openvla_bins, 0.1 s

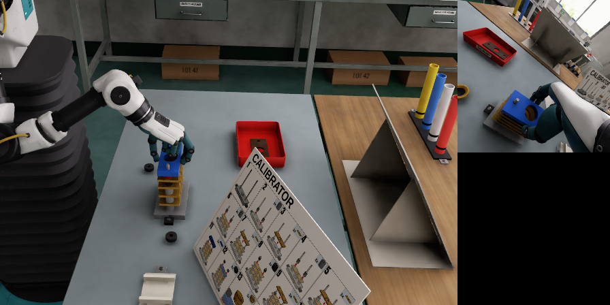R -147 13 1233, -2 81 59, 100 2 1, 52, tips 16 12 124, 24 79 126, 7 79 126, -10 43 56, -22 41 51. Base. Camera 1683, 3 -81 -58

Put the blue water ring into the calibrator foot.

128 128 128 128 128 128 191 128 126 128 128 131 128 128 131 128 128 126 129 127 127 131 128 128 128
